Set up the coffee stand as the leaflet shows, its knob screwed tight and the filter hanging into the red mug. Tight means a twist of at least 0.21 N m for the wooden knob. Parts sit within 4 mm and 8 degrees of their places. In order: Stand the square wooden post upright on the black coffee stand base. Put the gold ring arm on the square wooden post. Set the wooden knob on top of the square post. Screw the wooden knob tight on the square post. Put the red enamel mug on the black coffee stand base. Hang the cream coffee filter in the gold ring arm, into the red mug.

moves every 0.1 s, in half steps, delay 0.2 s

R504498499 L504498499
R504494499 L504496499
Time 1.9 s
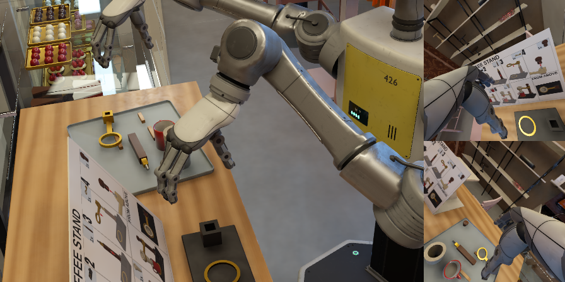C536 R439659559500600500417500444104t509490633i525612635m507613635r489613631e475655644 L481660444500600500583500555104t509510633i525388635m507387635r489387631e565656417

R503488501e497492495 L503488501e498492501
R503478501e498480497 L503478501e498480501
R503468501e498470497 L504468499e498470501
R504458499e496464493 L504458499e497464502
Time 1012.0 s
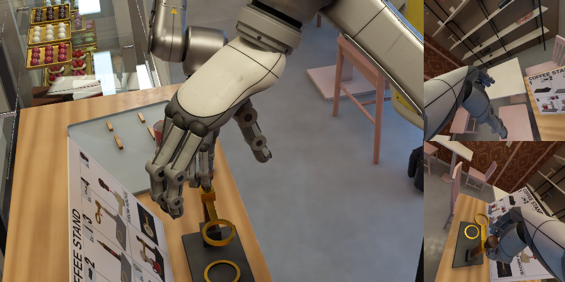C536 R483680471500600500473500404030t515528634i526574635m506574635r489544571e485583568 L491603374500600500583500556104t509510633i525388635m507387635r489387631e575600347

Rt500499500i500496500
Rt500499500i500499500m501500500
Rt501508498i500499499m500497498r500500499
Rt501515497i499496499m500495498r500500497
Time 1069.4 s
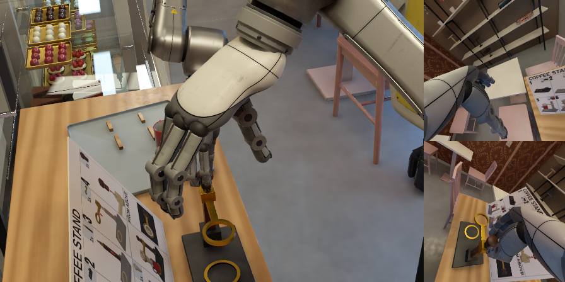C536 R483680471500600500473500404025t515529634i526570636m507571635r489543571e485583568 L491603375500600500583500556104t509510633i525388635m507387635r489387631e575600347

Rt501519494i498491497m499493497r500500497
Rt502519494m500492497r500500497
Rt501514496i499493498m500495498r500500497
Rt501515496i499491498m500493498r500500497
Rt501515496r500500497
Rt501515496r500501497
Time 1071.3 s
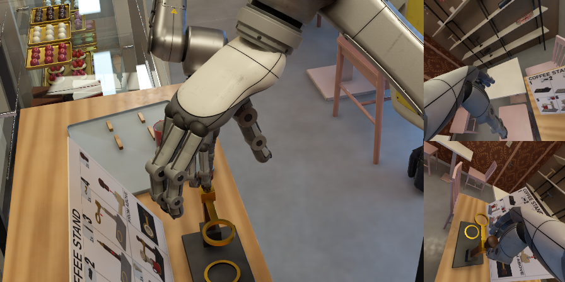C536 R483680471500600500473500404035t514525634i526576636m506576635r489543567e485583568 L491603374500600500583500556104t509510633i525388635m507387635r489387631e575600347

hold
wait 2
Rt500502501i500495500m500497501
Rt501504501i500494500m500496501
Rt501504500i500494500m500495500
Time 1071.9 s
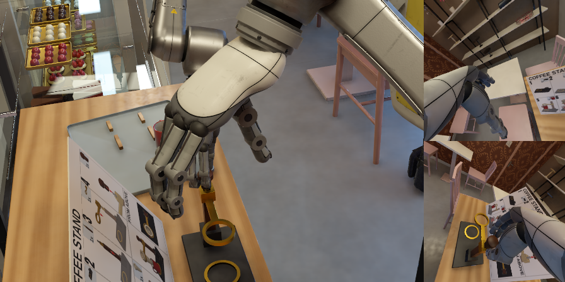C536 R483680471500600500473500404035t514525634i526575636m506576635r489543571e485583568 L491603374500600500583500556104t509510633i525388635m507387635r489387631e575600347

Rt501506500i500496500m500494500
Rt500504499i499497499m500497499
Rt501511497i499494498m500495498r500500498
Rt502519494i498490497m500492496r500500497
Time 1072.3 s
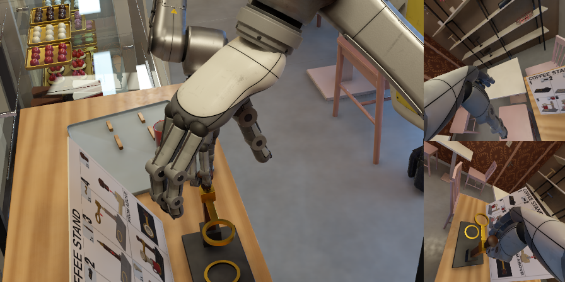C536 R483680471500600500473500404025t515529634i526569635m506570636r489543571e485583568 L491603375500600500583500556104t509510633i525388635m507387635r489387631e575600347

Rt502520494m500491496r500500497
Rt501520494i499490497r500500497
Rt501519494r500500497
Rt501518495r500500497
Rt501517495m500492497r500500497
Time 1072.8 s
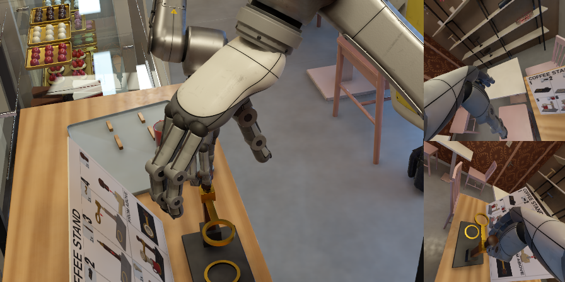C536 R483680471500600500473500404022t515531634i526568635m507570635r489544567e485583568 L491603375500600500583500556104t509510633i525388635m507387635r489387631e575600347

Rt501517495i498491497r500501497
Rt500509498i499496499m500496499r500500499
Rt500501500i501500500m499500500r500500502
Rt500499500i500501500m500501500
Ri500501500
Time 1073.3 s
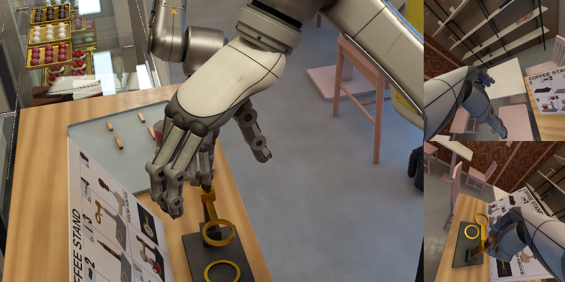C536 R483680471500600500473500404024t515530634i527569635m506570635r489544565e485583568 L491603375500600500583500556104t509510633i525388635m507387635r489387631e575600347

Rm500501500
Rt500499500i500501500m500501500
Rt499496500i500505500m500505500
Rt499495500i500506500m500505500r500500503
Rr500500504
Rt500499500r500500504
Ri499501500r500500503
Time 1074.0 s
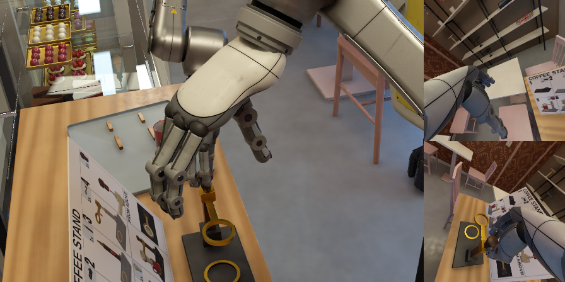C536 R483680471500600500473500404034t514525634i526575635m507576635r489544567e485583568 L491603374500600500583500556104t509510633i525388635m507387635r489387631e575600347

hold
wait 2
Rt501503500i500496500m500497500
Rt501505500i500495500m500495500
Ri500495500
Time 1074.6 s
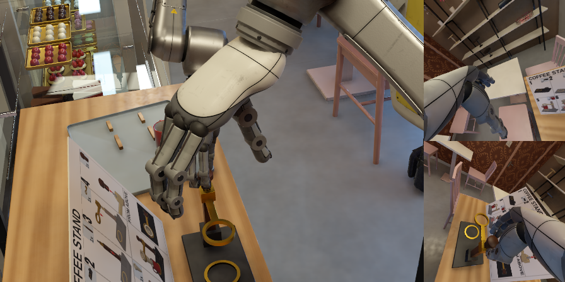C536 R483680471500600500473500404036t514525634i525576635m507576635r489544571e485583568 L491603374500600500583500556104t509510633i525388635m507387635r489387631e575600347

Rt501504500i500495500m500495500
Rt500501500
Rt500505499i500498499m500498499
Rt501515496i499494498m500495497r500500497
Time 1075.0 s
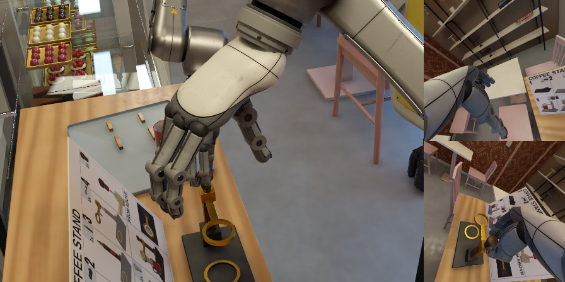C536 R483680471500600500473500404026t515529634i525571635m507571635r489544571e485583568 L491603375500600500583500556104t509510633i525388635m507387635r489387631e575600347

Rt502523493i499491497m500491496
Rt502522493r500500497
Rt502522493i498489497m499489497r500500497
Rt502522493m499489496r500500497
Rt502521493i498489497r500500497
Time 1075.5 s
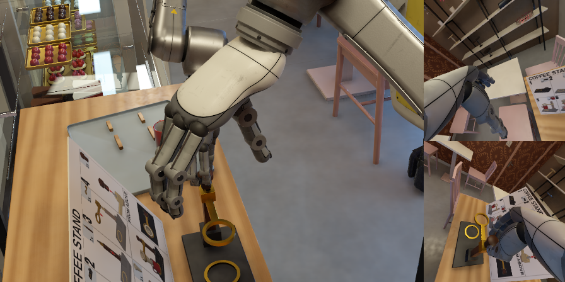C536 R483680471500600500473500404022t516532634i526569635m507570634r489544568e485583568 L491603375500600500583500556104t509510633i525388635m507387635r489387631e575600347

Rt501520494i499490497m500491497r500501497
Rt501510498i500495499m500496499r500500499
Rt500501500i499500500m500500501r500500502
Rt500499500i499501500m500501500
